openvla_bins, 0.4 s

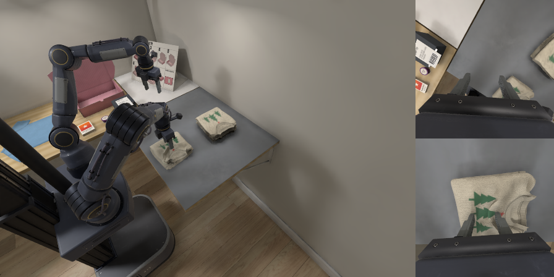R -201 26 1013, 4 65 76, 61 58 -54, 46. L -286 -259 1031, 1 64 77, 93 28 -25, 66. Base. Camera 1582, -7 -68 -73

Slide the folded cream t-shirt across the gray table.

128 129 129 128 128 128 108 128 128 128 128 128 128 153 128 128 128
